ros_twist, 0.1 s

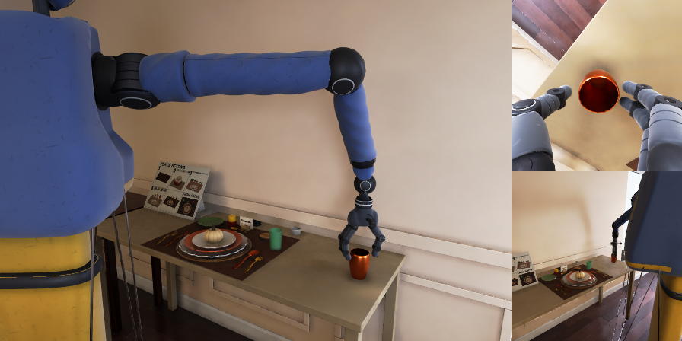R 253 -974 99, -1 0 -100, -7 100 0, 86, tips 0 -55 177, 15 53 178, -15 53 178. Base. Camera -981 -546 676, 98 -3 -21, -3 -100 0

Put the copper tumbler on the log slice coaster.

twist: {linear: {x: 0.003, y: 0.003, z: -0.057}, angular: {x: 0.00, y: 0.00, z: 0.00}}
gripper: {position: 0.086}
thumb: {thumb_x: 0.000, thumb_y: 0.000, thumb_z: 0.000}
index: {index_x: 0.000, index_y: 0.000, index_z: 0.000}
middle: {middle_x: 0.000, middle_y: 0.000, middle_z: 0.000}
cmd_vel: {linear: {x: 0.000, y: 0.000}, angular: {z: 0.00}}
